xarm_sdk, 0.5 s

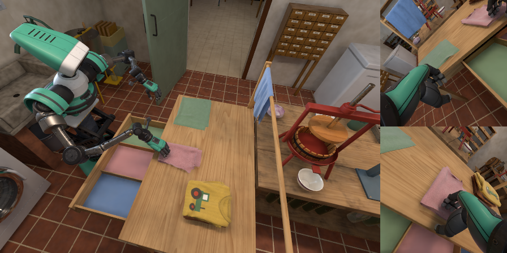R 668 -171 817, 1 0 -100, 100 0 1, 50, tips 15 14 124, 21 79 126, 4 80 125, -12 79 122, -28 82 109. L 495 197 883, 7 -1 -100, -99 9 -7, 31, tips 15 -24 125, 21 -69 126, 4 -70 125, -13 -70 122, -27 -72 109. Base. Camera 924 -701 1732, -11 64 -76, 97 22 5
right.set_servo_cartesian([667.7, -170.6, 817.2, 179.2, -0.1, 89.9])
right.set_gripper_position(447)
right.move_thumb(14.9, 14.1, 124.4)
right.move_index(20.8, 79.3, 125.7)
right.move_middle(4.2, 79.8, 125.2)
right.move_ring(-12.3, 79.4, 122.0)
right.move_little(-27.7, 81.8, 109.2)
left.set_servo_cartesian([494.6, 196.7, 883.4, -176.1, 0.0, -95.3])
left.set_gripper_position(273)
left.move_thumb(15.3, -23.7, 124.8)
left.move_index(21.0, -69.4, 125.6)
left.move_middle(3.7, -69.6, 125.4)
left.move_ring(-13.0, -70.0, 121.7)
left.move_little(-27.4, -71.8, 109.3)
base.move(0.0, 0.0, 0.0)

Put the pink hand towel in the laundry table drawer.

right.set_servo_cartesian([649.5, -171.5, 814.6, 176.9, 0.1, 89.9])
right.set_gripper_position(443)
right.move_thumb(15.2, 13.6, 124.4)
right.move_index(20.8, 79.9, 124.9)
right.move_middle(4.2, 79.0, 125.2)
right.move_ring(-12.3, 79.2, 122.0)
right.move_little(-27.1, 81.6, 109.1)
left.set_servo_cartesian([494.6, 196.6, 883.4, -176.1, 0.0, -95.3])
left.set_gripper_position(277)
left.move_thumb(15.4, -24.0, 124.4)
left.move_index(21.1, -69.6, 125.5)
left.move_middle(3.8, -69.9, 125.3)
left.move_ring(-13.0, -70.1, 121.7)
left.move_little(-27.2, -71.8, 109.4)
